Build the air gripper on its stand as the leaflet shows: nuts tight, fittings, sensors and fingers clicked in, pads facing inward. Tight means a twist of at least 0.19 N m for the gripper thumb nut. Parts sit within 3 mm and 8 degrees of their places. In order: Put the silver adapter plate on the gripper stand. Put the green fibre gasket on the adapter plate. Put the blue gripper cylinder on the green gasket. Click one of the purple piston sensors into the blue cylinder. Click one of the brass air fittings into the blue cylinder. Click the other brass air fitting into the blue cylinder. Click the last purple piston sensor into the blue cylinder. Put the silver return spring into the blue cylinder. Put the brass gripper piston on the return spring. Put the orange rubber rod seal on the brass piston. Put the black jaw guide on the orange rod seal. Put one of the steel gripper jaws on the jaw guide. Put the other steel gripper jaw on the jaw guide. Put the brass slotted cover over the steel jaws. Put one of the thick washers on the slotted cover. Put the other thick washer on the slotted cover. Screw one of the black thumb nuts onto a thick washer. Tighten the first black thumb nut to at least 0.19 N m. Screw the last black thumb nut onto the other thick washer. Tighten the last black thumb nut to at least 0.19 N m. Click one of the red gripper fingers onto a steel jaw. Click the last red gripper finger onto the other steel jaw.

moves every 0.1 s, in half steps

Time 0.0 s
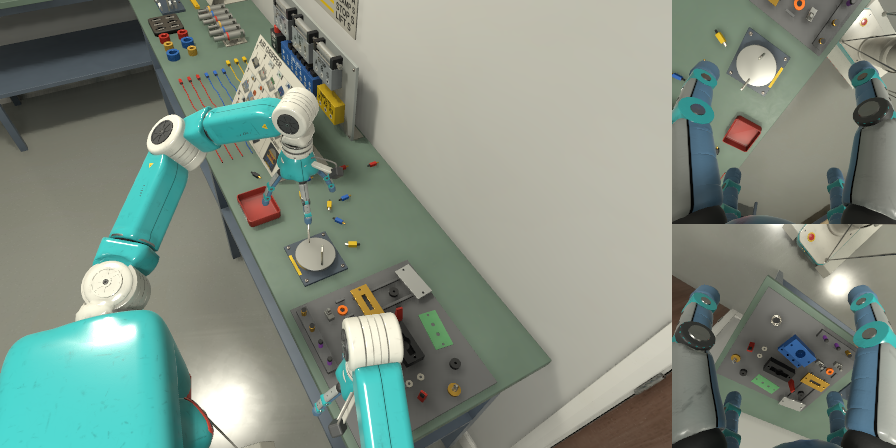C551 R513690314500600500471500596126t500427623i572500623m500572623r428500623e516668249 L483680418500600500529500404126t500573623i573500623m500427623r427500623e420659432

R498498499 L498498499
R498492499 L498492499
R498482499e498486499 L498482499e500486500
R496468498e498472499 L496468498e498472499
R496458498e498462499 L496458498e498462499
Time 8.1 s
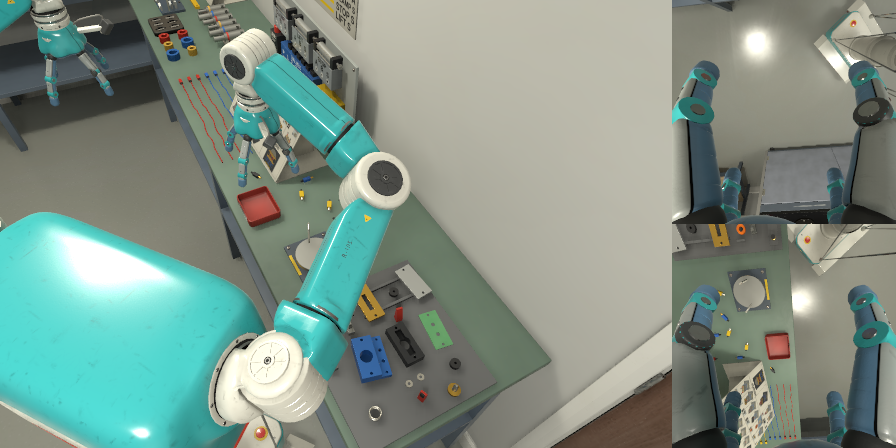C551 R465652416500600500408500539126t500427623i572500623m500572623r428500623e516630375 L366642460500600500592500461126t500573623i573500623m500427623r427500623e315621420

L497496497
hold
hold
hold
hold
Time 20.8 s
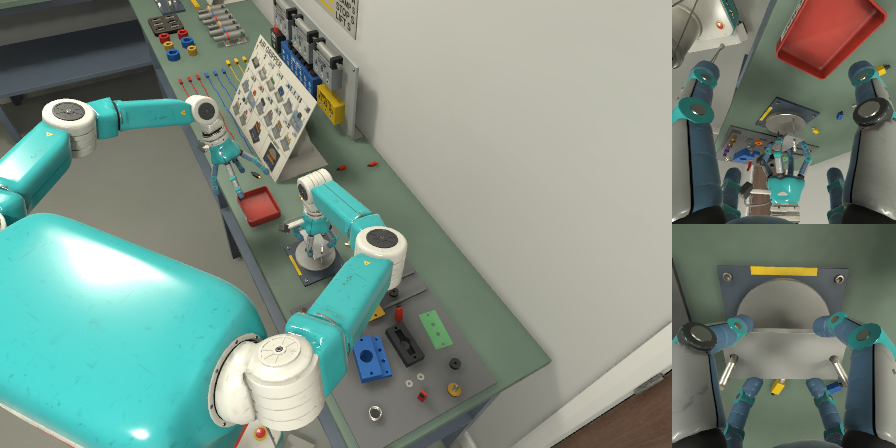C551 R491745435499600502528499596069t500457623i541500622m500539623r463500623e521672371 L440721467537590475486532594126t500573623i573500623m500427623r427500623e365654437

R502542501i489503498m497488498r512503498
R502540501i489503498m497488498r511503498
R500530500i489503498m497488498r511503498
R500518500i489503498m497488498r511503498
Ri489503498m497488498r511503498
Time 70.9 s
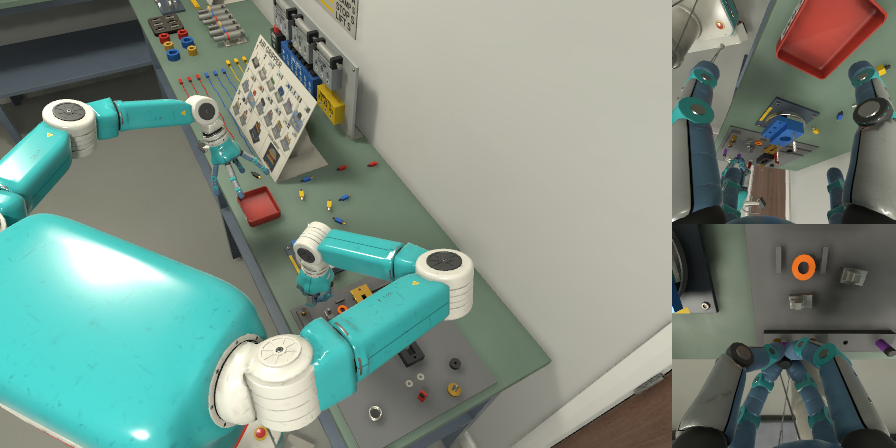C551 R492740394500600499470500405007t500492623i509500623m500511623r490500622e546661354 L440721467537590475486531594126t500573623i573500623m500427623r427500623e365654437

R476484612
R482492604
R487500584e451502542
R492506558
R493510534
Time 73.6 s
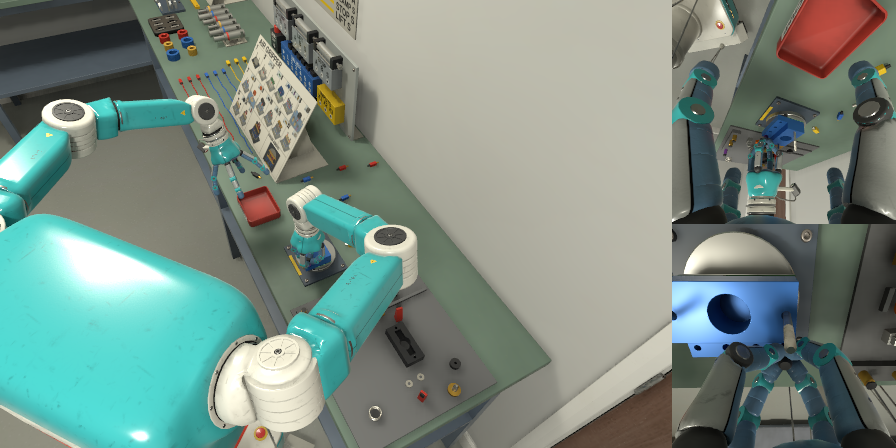C551 R487746422501600498470499405006t500492622i509500623m500511622r490500622e527667369 L440721467537590476486531594126t500573623i573500623m500427623r427500623e365654437

R499494497m501482489
R499492497m501482489
Rm502482489
Rm502482489
Rm502482489
Rt500509495i486500492m501486492r512500493
R499498497t500503499i495500498m500495498r504500498
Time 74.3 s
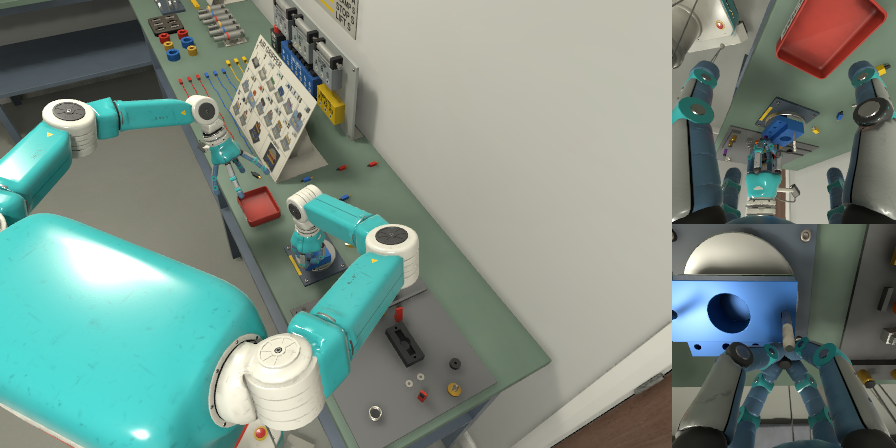C551 R487746422501600498470498405007t500491622i509500623m500511622r490500622e527667369 L440721467537590475486532594126t500573623i573500623m500427623r427500623e365654437

Rt500499500i501500500m500501500r499500500
R500498500t500498500i502500500m500502500r498500500
R498498499t500497500i503500500m500503500r497500500
R498492499i503500500
R499482497t500498500r499500500
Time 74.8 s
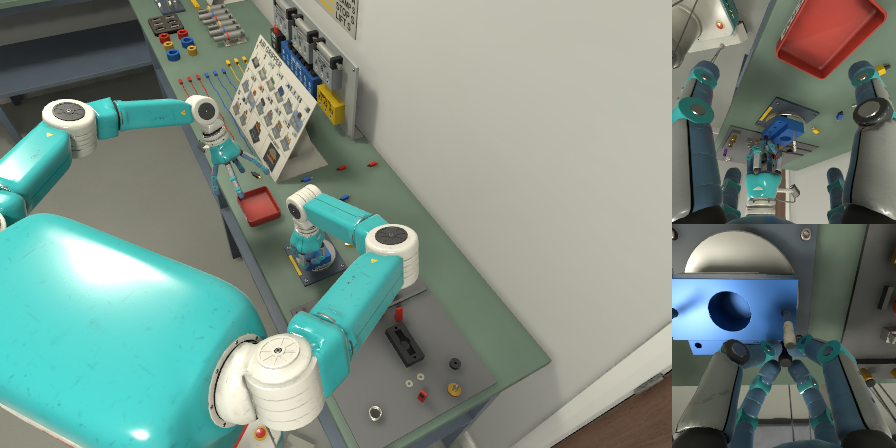C551 R487745422501600498470498405014t500488623i513500623m500515623r486500622e527666369 L440721467537590475486532594126t500573623i573500623m500427623r427500623e365654437

R499470493m500499500
R497464483t500498500i502500500m500499500
R494466464t500498500m500500501r499500500
R493478442t500498500m500501500
R494496416502500501500m500501500r499500501
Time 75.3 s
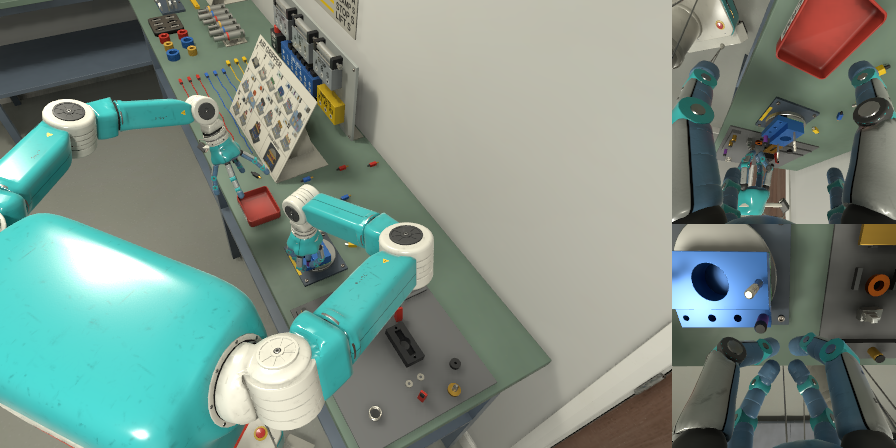C551 R485739413501600499470499405016t500485623i515500623m500515623r485500622e533662366 L440721467537590475486532594126t500573623i573500623m500427623r427500623e365654437

R495512397r499500501e546498461
R496518400502500501500
R496518415
R498514440
R499508462499500502500
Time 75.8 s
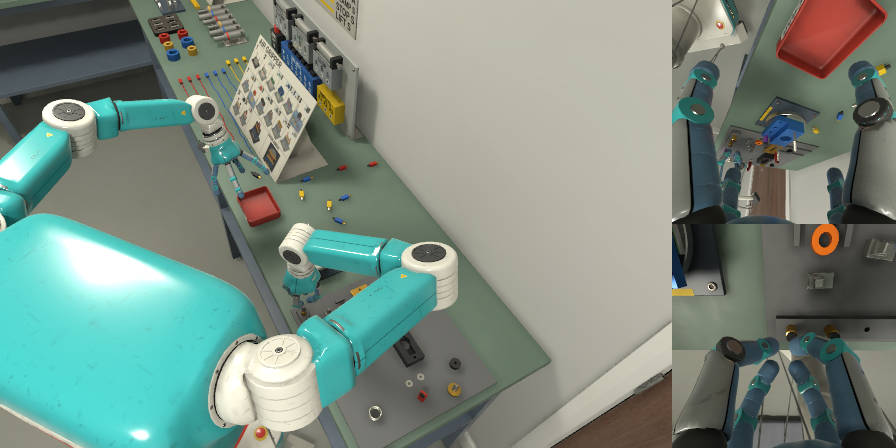C551 R484743391500600500470500405017t500485623i515500623m500515623r485500623e542663357 L440721467537590475486532594126t500573623i573500623m500427623r427500623e365654437

R499502482
R498498495500500500500
hold
hold
R501500498t500495500i504500500m500504500r496500500
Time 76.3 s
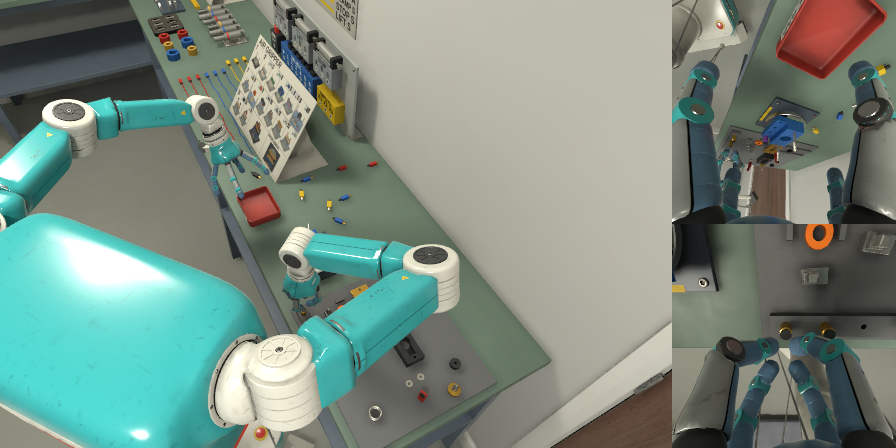C551 R484744390500600500470500405017t500485623i515500623m500515623r484500623e543664356 L440721467537590475486532594126t500573623i573500623m500427623r427500623e365654437

R503504497
R503512497i504500500m500504500
R503520499
R501526498
R498530499
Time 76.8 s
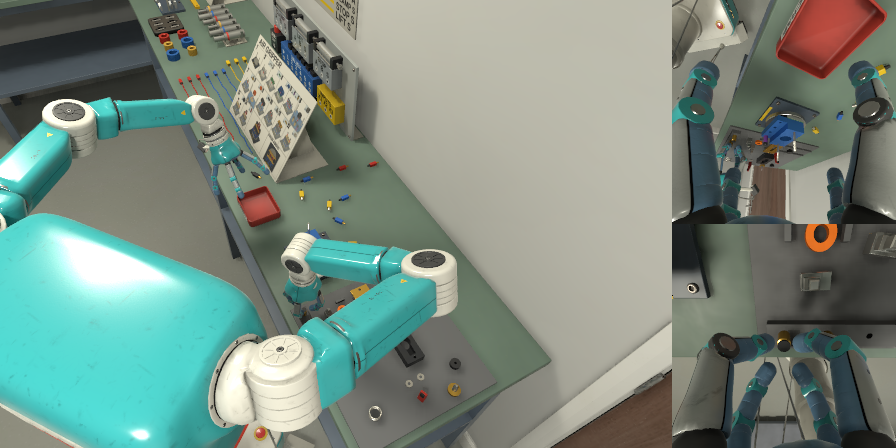C551 R485749390500600500470500405026t500480623i520500623m500520623r481500623e543666356 L440721467537590475486532594126t500573623i573500623m500427623r427500623e365654437

R498528499
R499522497
R501514498
R499506497
hold
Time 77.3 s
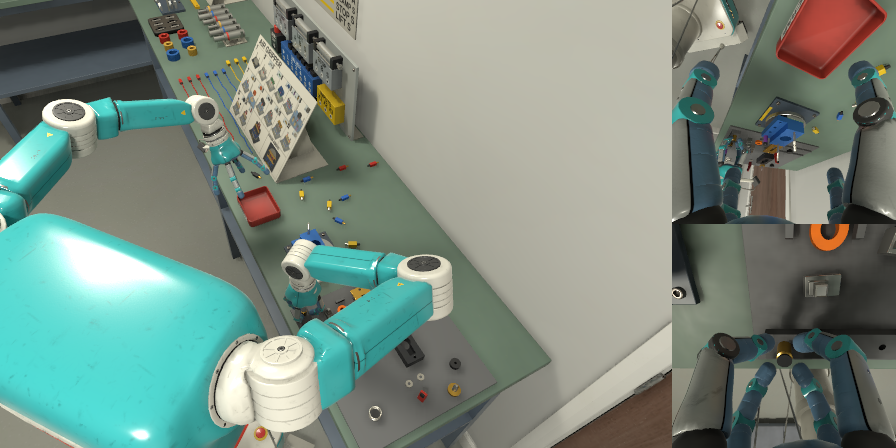C551 R485754390500600500470500405027t500480623i520500623m500520623r481500623e541670356 L440721467537590475486532594126t500573623i573500623m500427623r427500623e365654437

R499498497
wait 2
Rt500508500i491500500m500492500r505500500
Rt500511500i489500500m500489500
Rt500507500i494500500m500495500r506500500
Rt500505500i495500499m500495500r506500500
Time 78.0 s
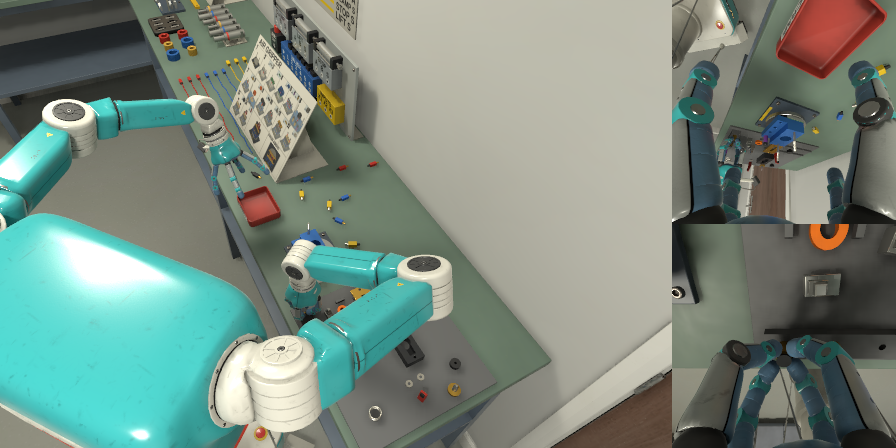C551 R485754389500600500470500405012t500488623i512500624m500513624r486500624e541670356 L440721467537590475486532594126t500573623i573500623m500427623r427500623e365654437

Rt500499500i498500500m500499500r506500500
Rt500505497i491500496m500491496r507500496
Rt500509495i486500492m500485492r512500492
Rt500510495i485500491m500485491r512500492
Rm500486492
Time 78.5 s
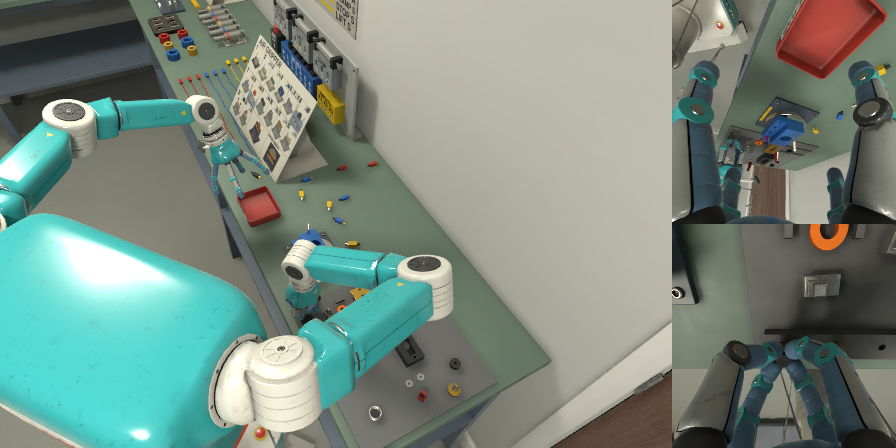C551 R485754389500600500470500405008t500490623i510500623m500511623r488500623e541670356 L440721467537590475486532594126t500573623i573500623m500427623r427500623e365654437

hold
hold
R498490499
R498478499
R498454499
R499436502
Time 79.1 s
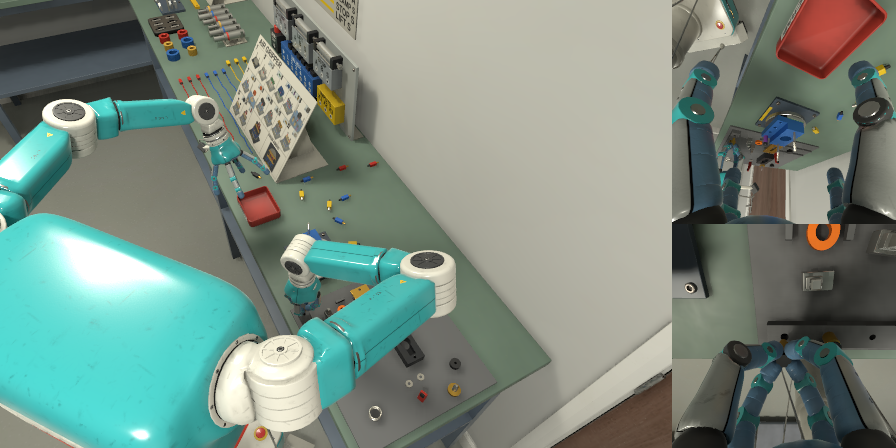C551 R485748390500600500470500405008t500490623i510500623m500511623r488500623e542667356 L440721467537590475486532594126t500573623i573500623m500427623r427500623e365654437

R499430522
R497436547
R494448576
R494462598
R496476612
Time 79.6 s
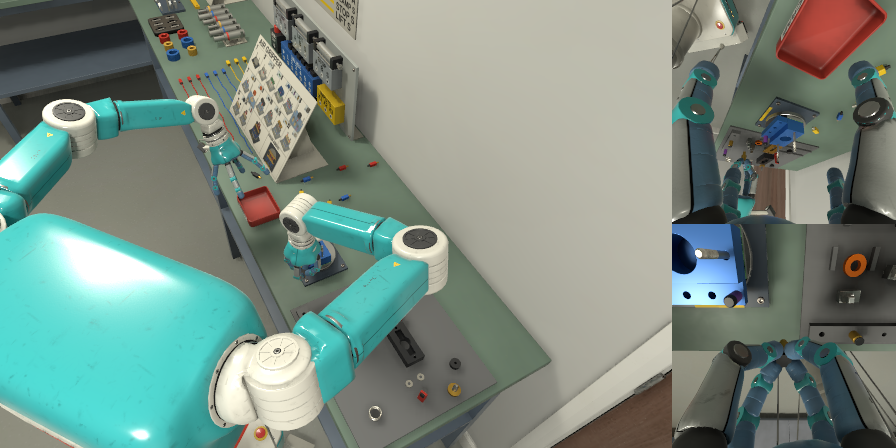C551 R484734409500600500470500405008t500490623i510500623m500511623r488500623e538659362 L440721467537590475486532594126t500573623i573500623m500427623r427500623e365654437

R500490612
R501504592t500509495m500486492
R497516565t500511494i484500490m500484490r514500492
R496528533t500512493i482500489m500482489r516500491
R497534512t500511494i484500491m500484491r514500492
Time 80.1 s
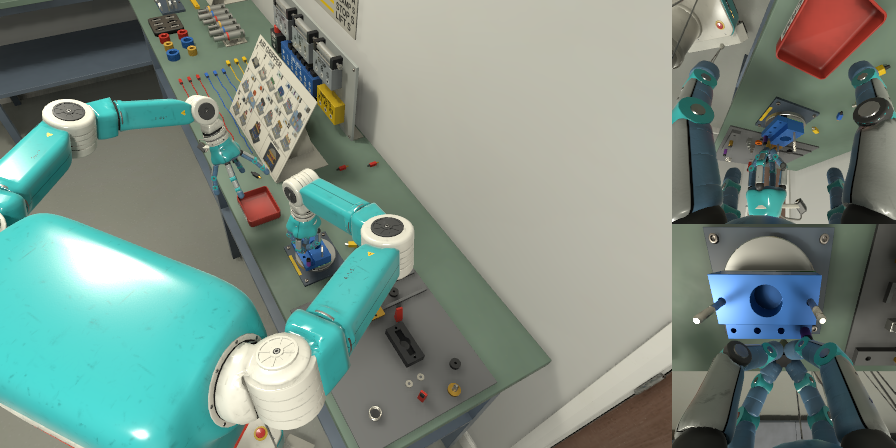C551 R484739427500600499470499405008t500490623i510500623m500511623r488500622e525663371 L440721467537590475486532594126t500573623i573500623m500427623r427500623e365654437

R498524504t500509495i487500493m500487493r511500494
R497510501
R498502499
hold
hold
R502500496
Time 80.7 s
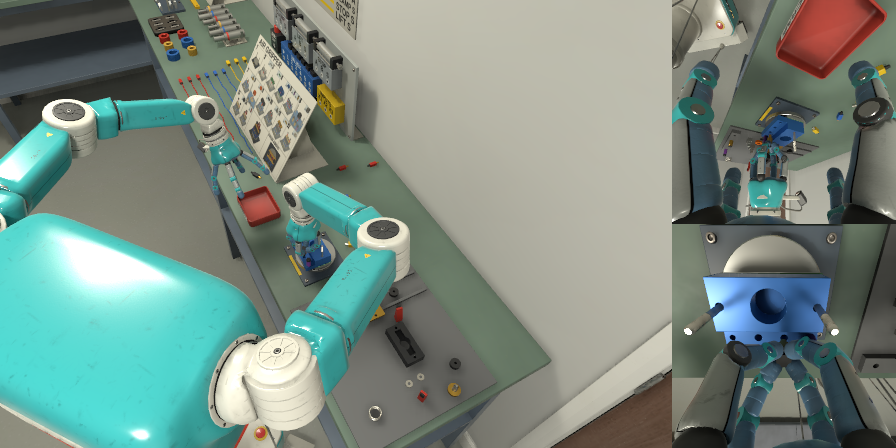C551 R484742428500600500470500405008t500490623i510500623m500511623r488500623e524665372 L440721467537590475486532594126t500573623i573500623m500427623r427500623e365654437

R502504496503500499500e503498499
R502506496e499500502
R499504497e501500498
R498508495
R498508495
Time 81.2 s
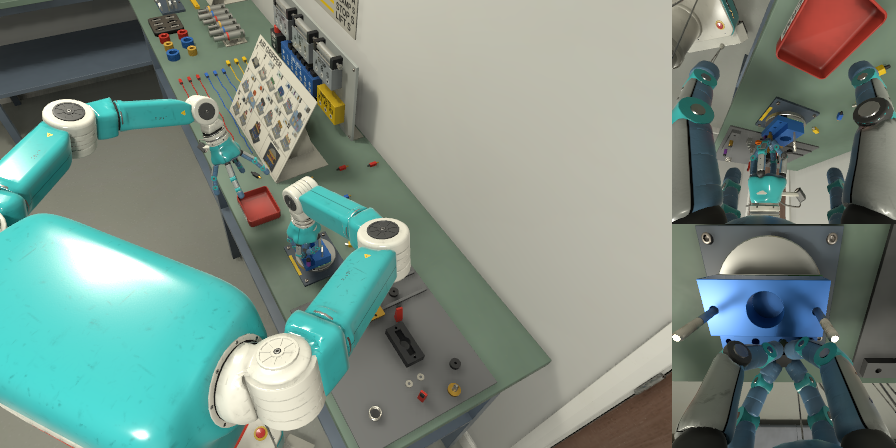C551 R484744427500600501470501405008t500490623i510500623m500511623r488500623e524666372 L440721467537590475486532594126t500573623i573500623m500427623r427500623e365654437

R499504497
hold
hold
hold
R499506497i487499492r510499494
R499512497
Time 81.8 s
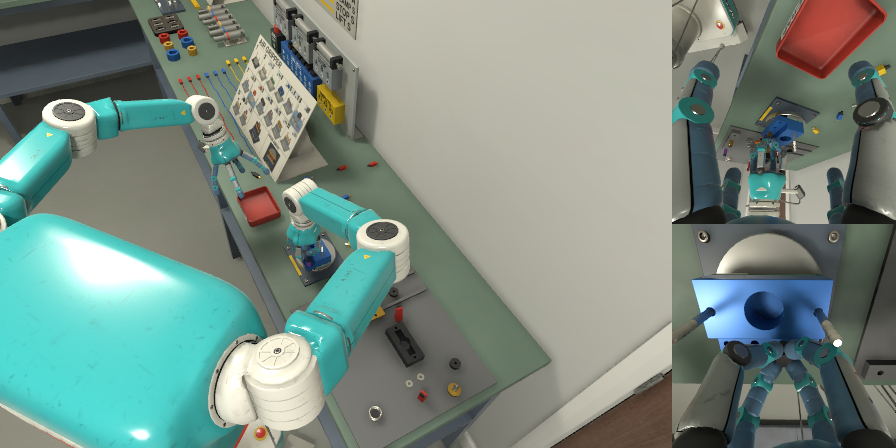C551 R484746427500600501470501405008t500490623i510500623m500511623r488500622e523667371 L440721467537590475486532594126t500573623i573500623m500427623r427500623e365654437

R499510497
Rt500510494i487499492m500485491r511499494
R499498497t500511494i485499491m500484490r513499493
R501490498t500512493i483499490m500482489r515499492
Rt500513492i482499489m500481488r516499491
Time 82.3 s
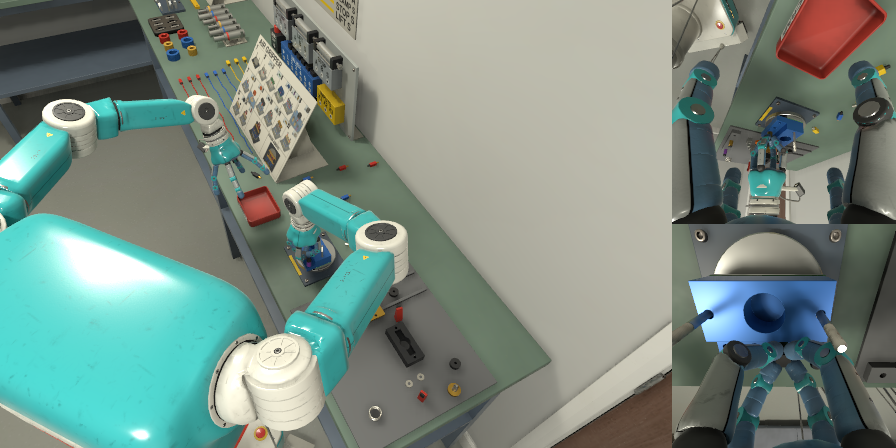C551 R484746427500600501470501405008t500490622i510500622m500511622r488500622e523667371 L440721467537590475486532594126t500573623i573500623m500427623r427500623e365654437

Rt500512493i484499491m500483490r514499492
R498492499t500513492i482499489m500481488r516499491
Ri482499489r516499491
Rt500510495i486499493m500486492r512499494
R499496497t500503498i495500498m500495498r504500498
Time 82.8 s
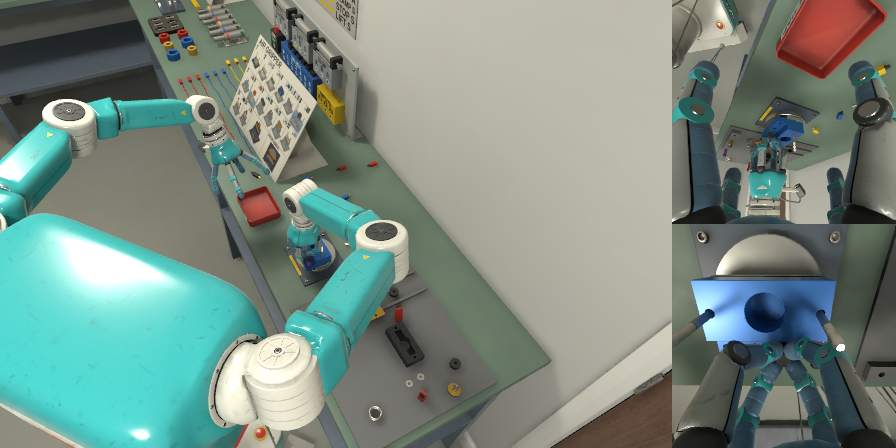C551 R484746428500600501470501405008t500490622i510500623m500511623r488500622e523667372 L440721467537590475486532594126t500573623i573500623m500427623r427500623e365654437

R499498497t500499500i501500500m500501500r499500500
Rt500498500i502500500m500502500r498500500
R499496497t500497499i503500499m500503499r497500499
R501486498t500497500i503500500r498500500
R501476498t500498500i503500500m500502500r499500500
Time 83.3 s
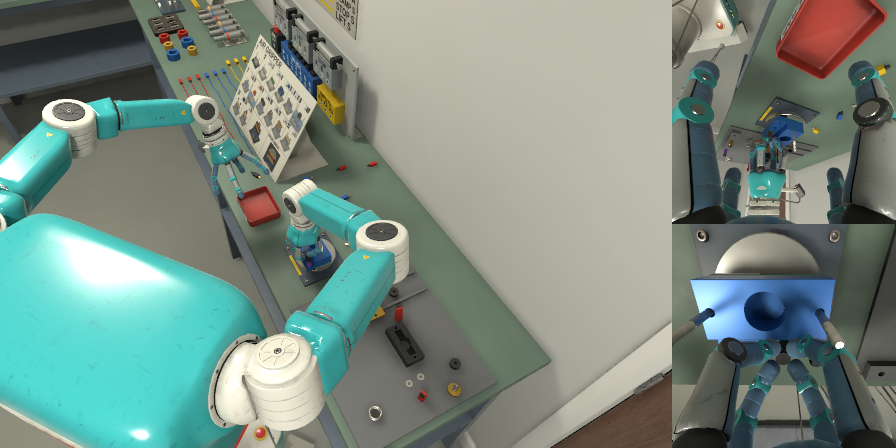C551 R484745427500600501470501405015t500486622i513500623m500514622r485500622e524667371 L440721467537590475486532594126t500573623i573500623m500427623r427500623e365654437

R502464490i503500500
R503458477
R504460456t500499500m500501500r499500500
R505472434
R512492409m500501501r499500501e555484461
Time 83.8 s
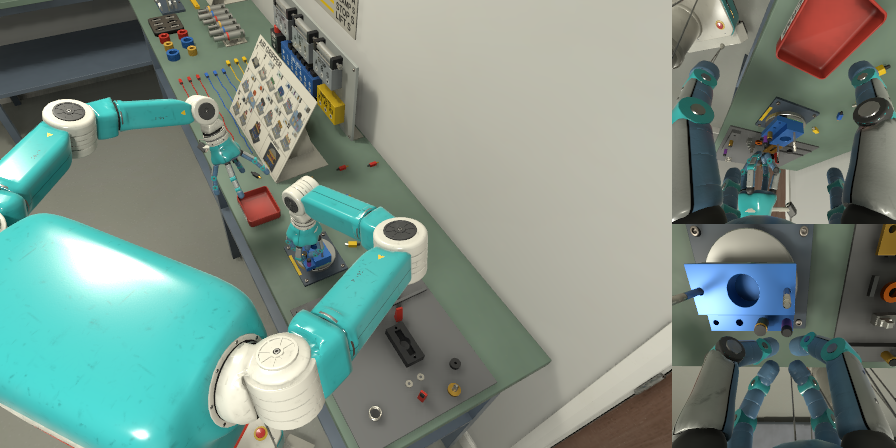C551 R485736419500600501470501405017t500485623i515500623m500515622r485500622e532661367 L440721467537590475486532594126t500573623i573500623m500427623r427500623e365654437

R519512388497500501500t500499501
R520520377
R516522376
R513518388
R510516404
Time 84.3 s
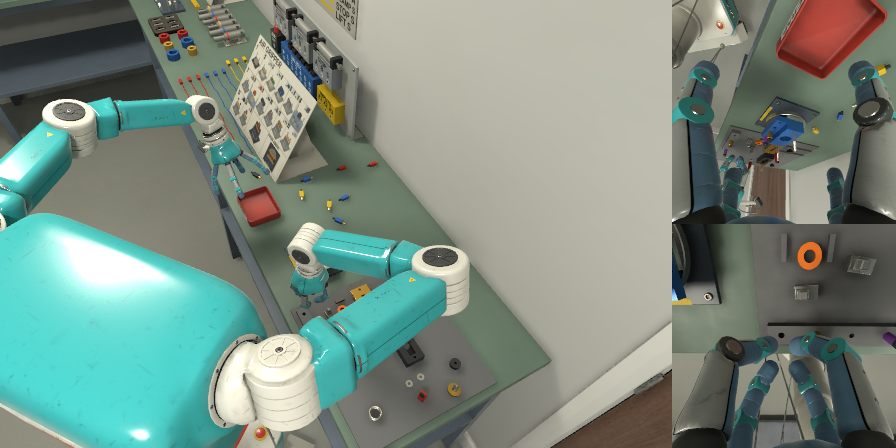C551 R489741388500600501470501405019t500484623i516500623m500516624r484500623e547661352 L440721467537590475486532594126t500573623i573500623m500427623r427500623e365654437

R507510435
R506506463
R501500483
hold
hold
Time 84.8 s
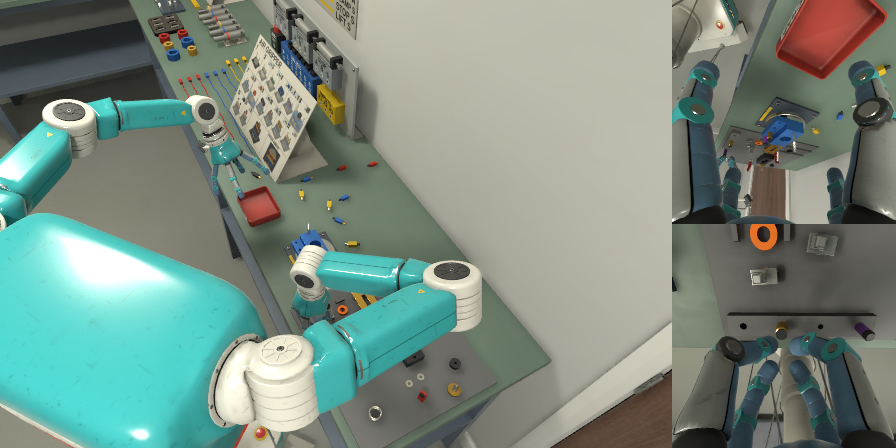C551 R491743378500600500470500405019t500484623i516500623m500516624r484500623e550662347 L440721467537590475486532594126t500573623i573500623m500427623r427500623e365654437

hold
R500502500t500497500i504500501m500504500r496500500
R499510502
R499522502r497500500
R498530499i502500500
R497534497498500499500
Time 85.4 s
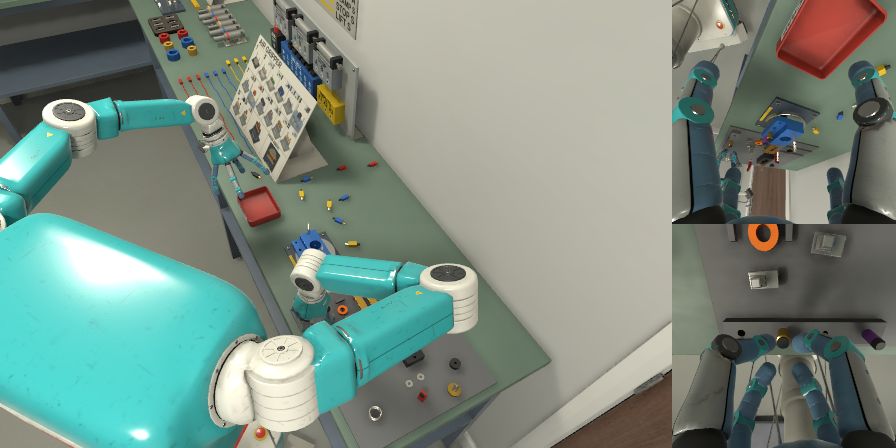C551 R490748378500600500470500405026t500481623i519500623m500520624r480500623e549665347 L440721467537590475486532594126t500573623i573500623m500427623r427500623e365654437

R497534497
R498522499
R500510500
R500502500
hold
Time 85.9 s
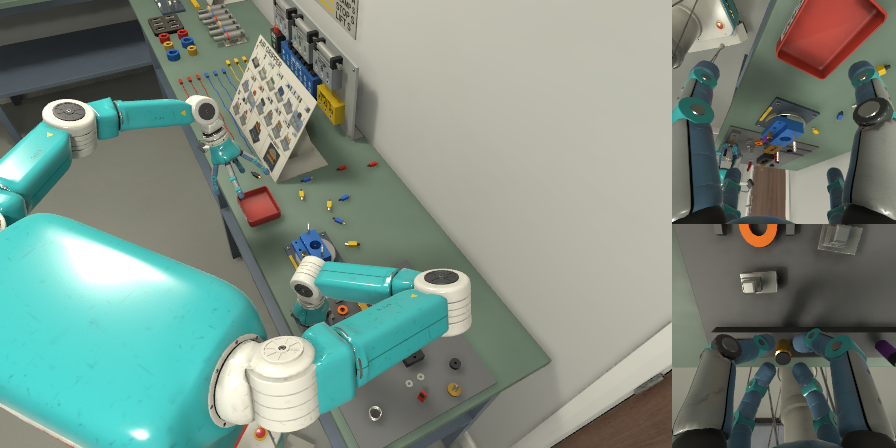C551 R490754379500600499470499405026t500481623i520500623m500520624r480500623e548669348 L440721467537590475486532594126t500573623i573500623m500427623r427500623e365654437

hold
R501496498t500505500i495500500m500495500r505500500
R503496499t500506500i489500500m500494500
Rt500506500i494500500m500494500r506500500
Rt500506499i494500499m500494499r506500499
Ri496500499m500494499r506500499
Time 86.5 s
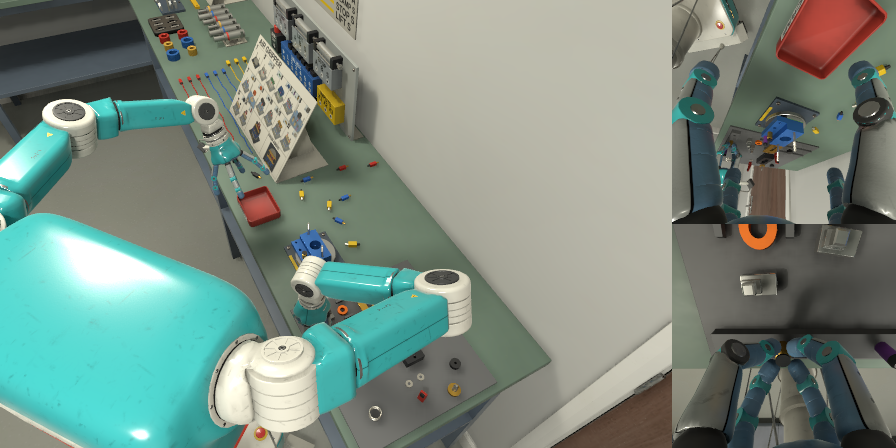C551 R491754379500600499470499405013t500488623i512500623m500514624r486500623e548669348 L440721467537590475486532594126t500573623i573500623m500427623r427500623e365654437

Rt500504498i493500497m500494497r506500497
Rt500508495i487500493m500488493r512500493
Rt500512493i482500489m500483489r517500489
Rm500484490r516500490
R499490497
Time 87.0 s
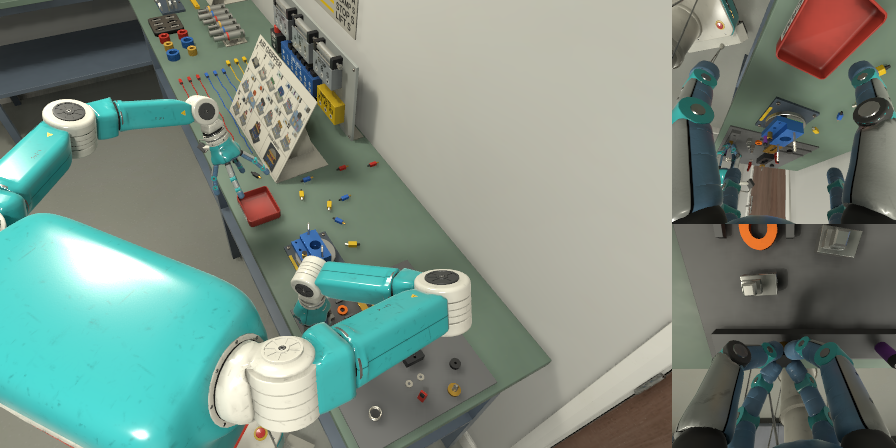C551 R491754379500600499470499405008t500490622i510500623m500511622r489500622e548669348 L440721467537590475486532594126t500573623i573500623m500427623r427500623e365654437

R497478497m500485491r515500491
R498456499
R498438505
R496432524
R490434546
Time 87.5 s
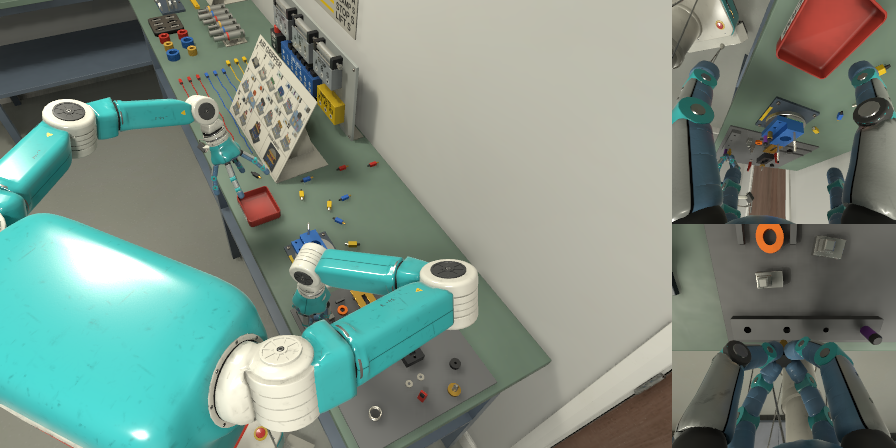C551 R490743381500600500470500405008t500490622i510500623m500511622r489500622e549662349 L440721467537590475486531594126t500573623i573500623m500427623r427500623e365654437

R483448578
R478468604
R476482618
R477488621t500508495i486500492m500488493r512500493
R476490623t500508496i487500493m500488494r512500494
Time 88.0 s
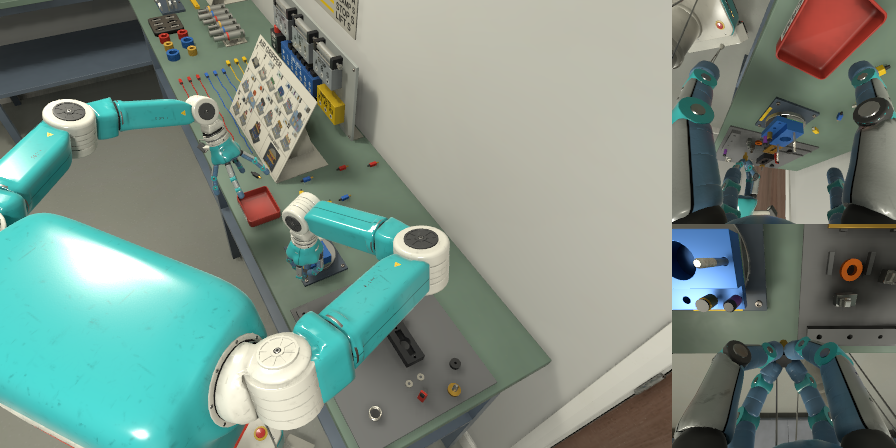C551 R485735409500600499470499405008t500490622i510500623m500511622r489500622e537659364 L440721467537590475486532594126t500573623i573500623m500427623r427500623e365654437

R476494618t500509495i485500491m500487493r514500493
R480506598t500511494i483500490m500485491r516500491e423510549
R485520572503502499500t500512493i481500489m500483490r518500490
R494528543i481500488
R497530521
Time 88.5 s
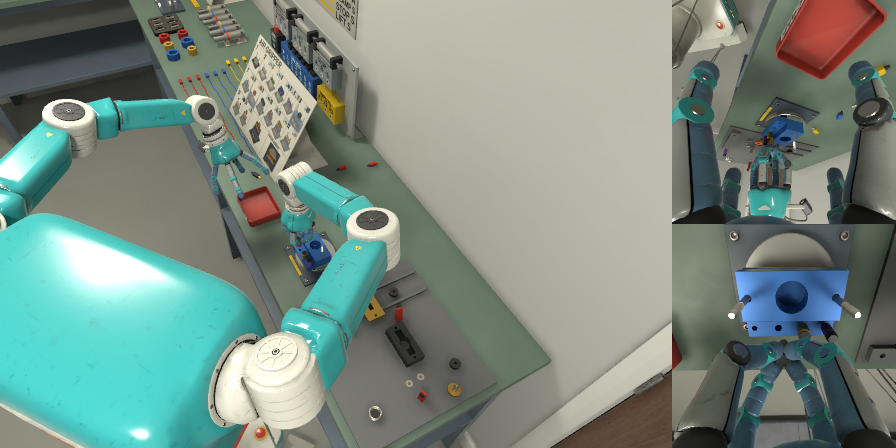C551 R481738433500600499470499405008t500490622i510500623m500511622r489500623e518663375 L440721467537590475486532594126t500573623i573500623m500427623r427500623e365654437

R501522507t500510494i484499490m500486492r515499491
R502510501t500508495i487499492m500489494r512499493
Rr512499493
Rr512499493
R499498497t500508496i487499493
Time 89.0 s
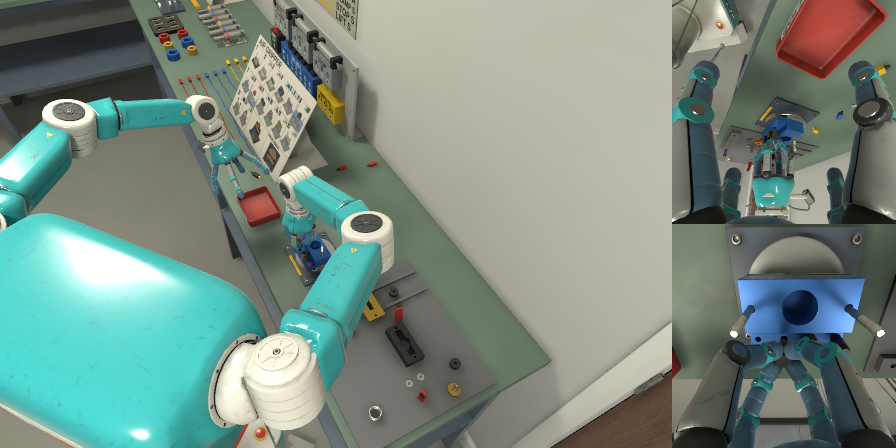C551 R481742434500600500469500405008t500490622i510500622m500511622r488500622e517665375 L440721467537590475486532594126t500573623i573500623m500427623r427500623e365654437

hold
hold
hold
R499500497
R497504497
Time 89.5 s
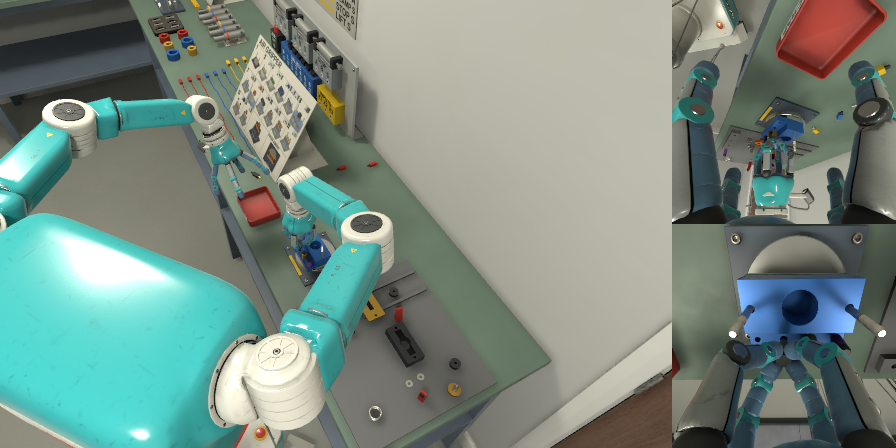C551 R481743434500600500469500405008t500489622i510500623m500511622r488500622e517666375 L440721467537590475486532594126t500573623i573500623m500427623r427500623e365654437

R497506497
R499506497
R499508497i486499492r512499493
R499508497
hold
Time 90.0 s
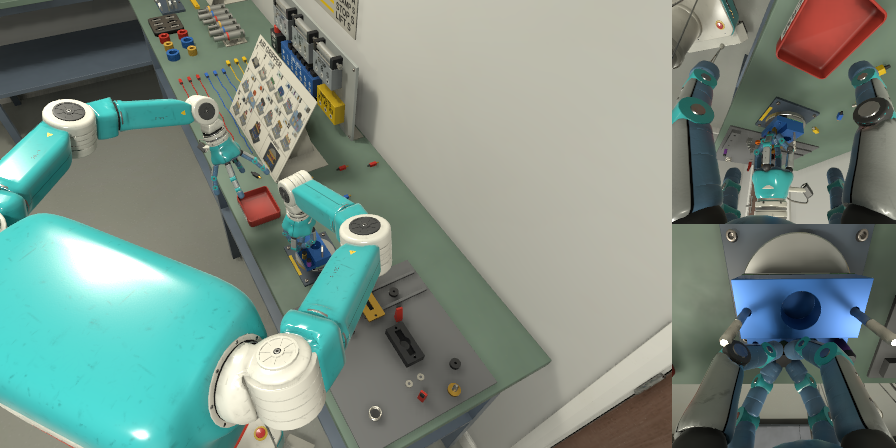C551 R481745434500600500469500405008t500489622i510500623m500511622r488500622e516667375 L440721467537590475486532594126t500573623i573500623m500427623r427500623e365654437

Ri486499492r512499493
Ri486499492r512499494
hold
R499498497i486499492r512499494
R500506500i486499492r512499493
R500514500i486499492r512499493
R501510498i486499492r512499493
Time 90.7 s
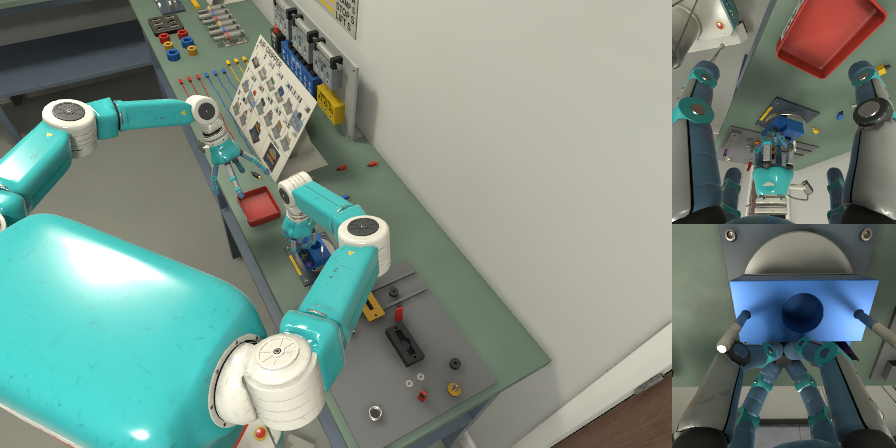C551 R480746434500600500469500405008t500490622i510500622m500511622r489500622e515668375 L440721467537590475486531594126t500573623i573500623m500427623r427500623e365654437

R501506498t500509495i484499491m500487493r514499493
R501500498t500510494i482499489m500485492r515499491
R501492498t500511493i481499488m500483490r517499490
Ri481499488r517499490
Ri481499488r517499490
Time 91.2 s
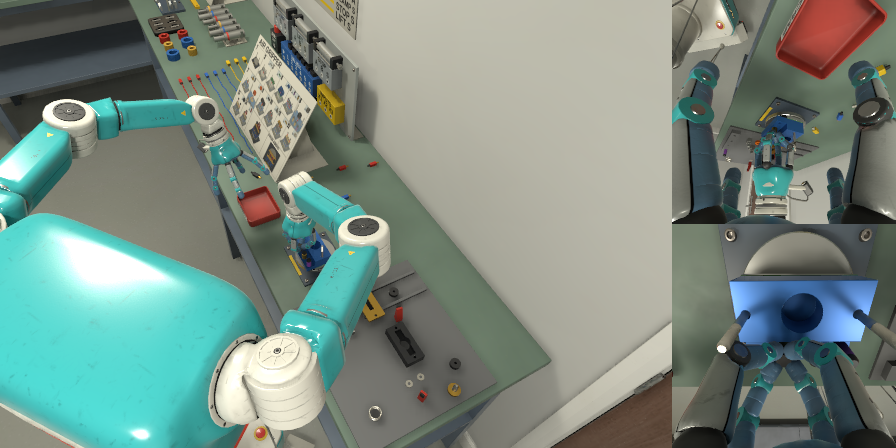C551 R481746434500600500470500405008t500490622i510500622m500511622r489500622e515668375 L440721467537590475486532594126t500573623i573500623m500427623r427500623e365654437

Ri481499488r517499490
Ri481499488r517499490
Rt500509495i485499491m500487493r513499493
Rt500503499i495500498m500496498r505500498
R500496500t500499500i501500500m500501500r499500500
Rt500498500i502500500m500502500r498500500
Rt500497499i502500499m500502499r497500499
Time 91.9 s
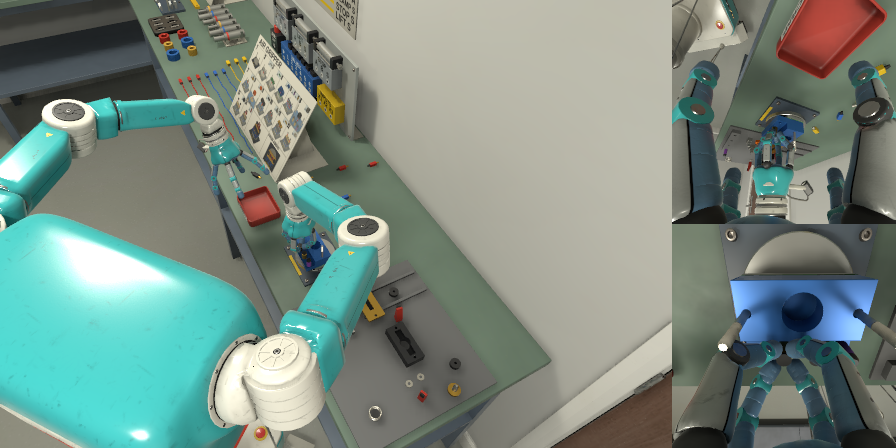C551 R480746434500600500470500405012t500488623i512500623m500513623r487500623e515668375 L440721467537590476486531594126t500573623i573500623m500427623r427500623e365654437

R501488498m500502500
R501476498t500498500i501500500m500501500r499500500
R506460492
R506452481t500498500
R510456458t500499500i502500500m500501500
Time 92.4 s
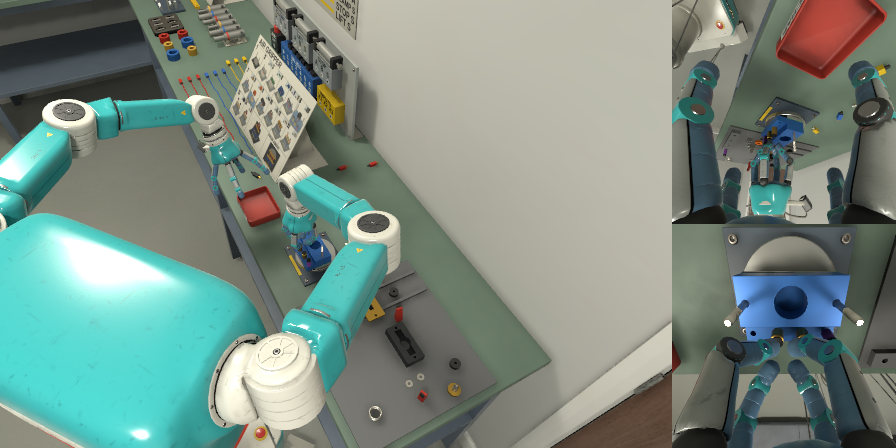C551 R481738431500600500469500405015t500486622i513500623m500514622r485500622e519664374 L440721467537590475486532594126t500573623i573500623m500427623r427500623e365654437

R515468432t500499501r499500501e564468469
R524488406t500499501i502500500m500502501
R529504386t500499501
R533510377
R534508375i501500500
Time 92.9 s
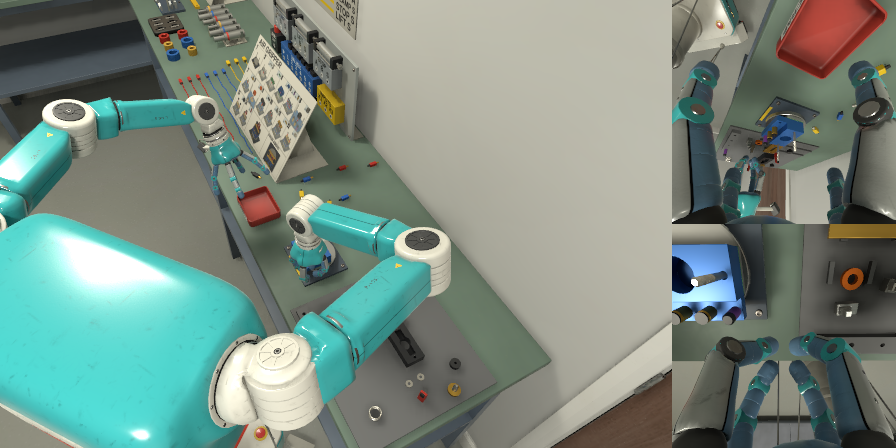C551 R489737403500600500469501405018t500484623i515500623m500516623r484500623e539659361 L440721467537590475486532594126t500573623i573500623m500427623r427500623e365654437

R533510372
R531512371
R533512372
R532510379499500502500
R531510391
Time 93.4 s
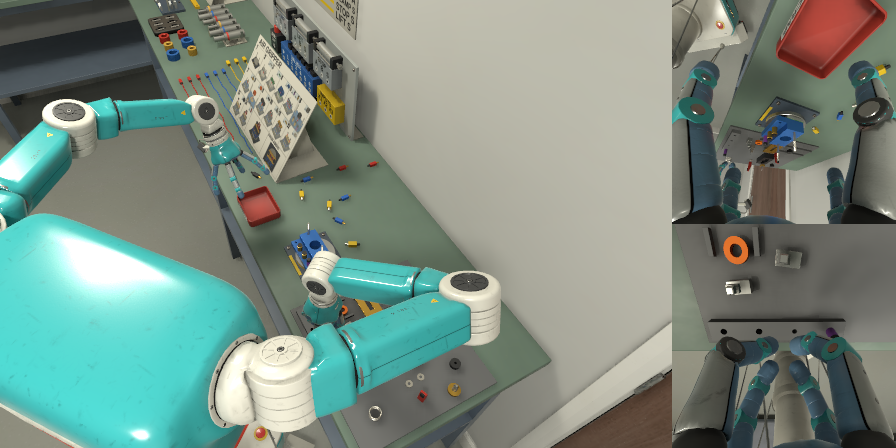C551 R498741370500600500469500405019t500484623i516500623m500516623r484500623e555658339 L440721467537590475486532594126t500573623i573500623m500427623r427500623e365654437

R526508407
R519506432
R512504459
R506500481
hold
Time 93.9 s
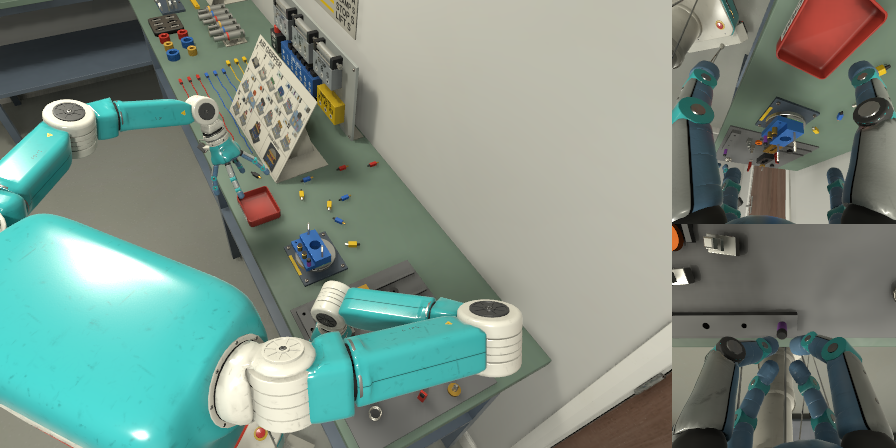C551 R502743357500600500469500405019t500484623i516500623m500516623r484500623e560658327 L440721467537590475486532594126t500573623i573500623m500427623r427500623e365654437

hold
hold
R498504499t500496500i504500500m500504500r496500500
R497512501
R499524502
R500534504
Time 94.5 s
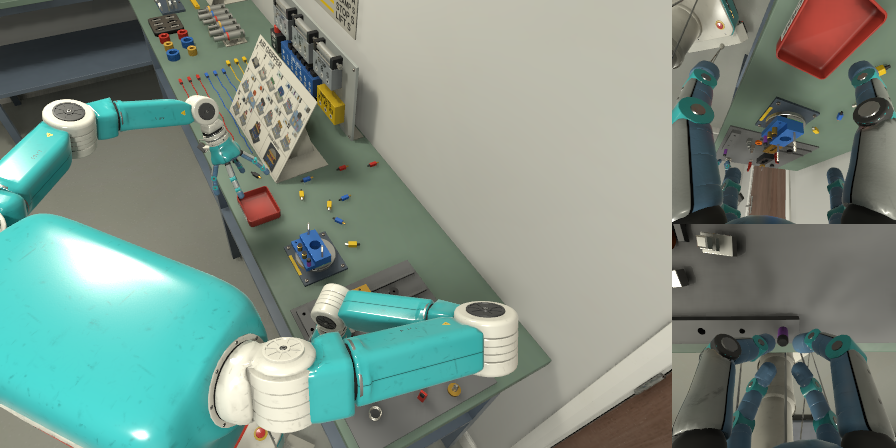C551 R502747357500600500469500405026t500480623i520500623m500519623r481500623e559660327 L440721467537590475486532594126t500573623i573500623m500427623r427500623e365654437

R499536502
R500534500501500498500
R498522499
R498510499
R498502499
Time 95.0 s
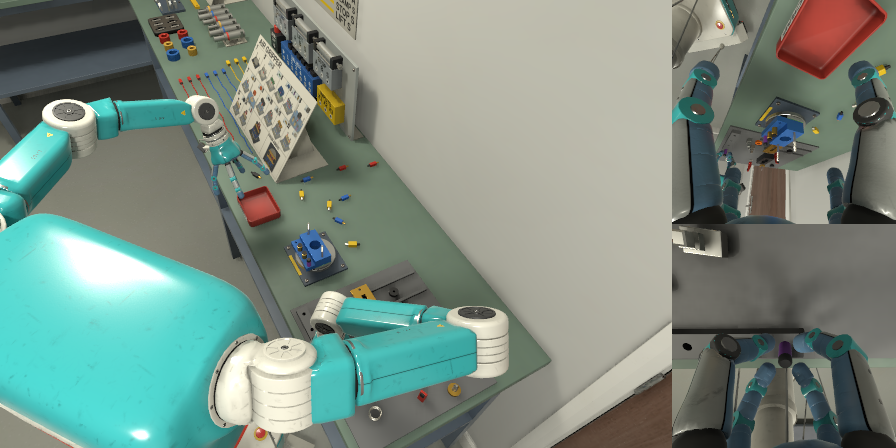C551 R501754358500600500469500405026t500480623i520500623m500520623r480500623e558666329 L440721467537590475486532594126t500573623i573500623m500427623r427500623e365654437

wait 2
R501496498
Rt500505500i497500500m500496500r504500500
R500496496i496500500m500495500r505500500
R500494496t500505500i496500500m500495500r505500500
Rt500505500i496500501m500494500r506500500
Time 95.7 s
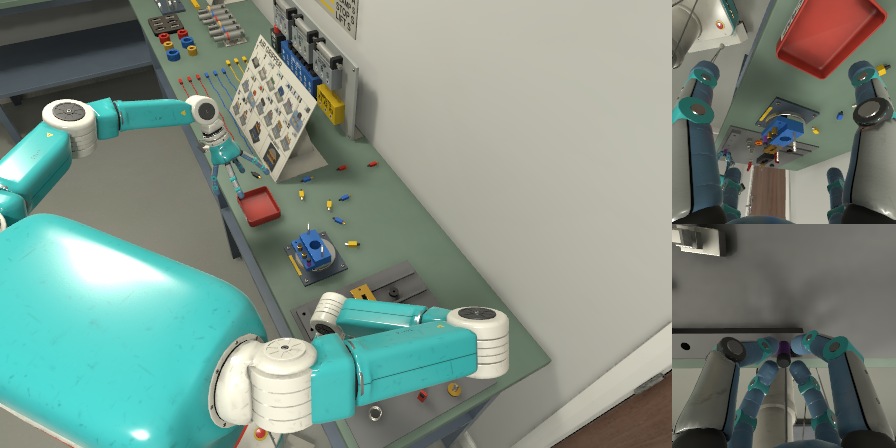C551 R501754357500600500469500405018t500485623i517500623m500516623r484500623e558666328 L440721467537590475486532594126t500573623i573500623m500427623r427500623e365654437

Rt500505500i496500500m500495500r506500500
R501496498t500505500i495500500m500494500r506500500
Ri494500500
Rt500503499i497500499m500496498r504500498
Rt500508495i491500494m500488493r512500493
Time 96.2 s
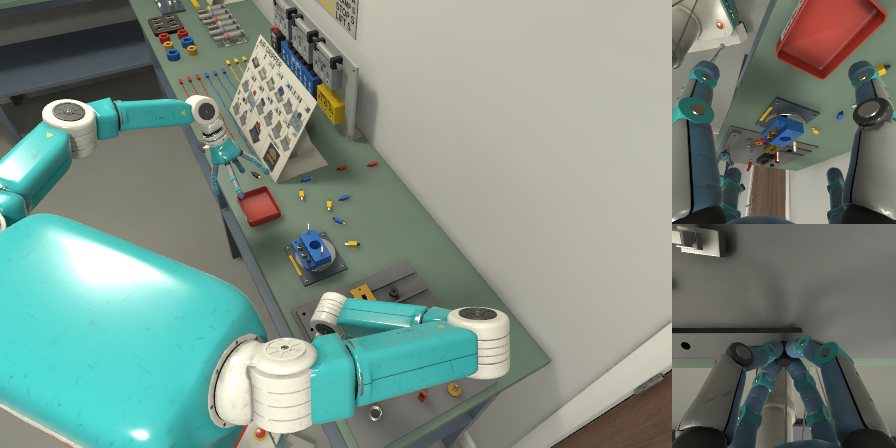C551 R502754357500600500469500405009t500489624i512500624m500512624r489500624e558666328 L440721467537590475486532594126t500573623i573500623m500427623r427500623e365654437

Ri491500495m500489494r511500494
Rt500502499i497500499m500497499r503500499
Rt500498501i502500501m500502501r498500501
Rt500497501i503500501m500503501r497500501
Rt500496500i504500500m500504500r496500500
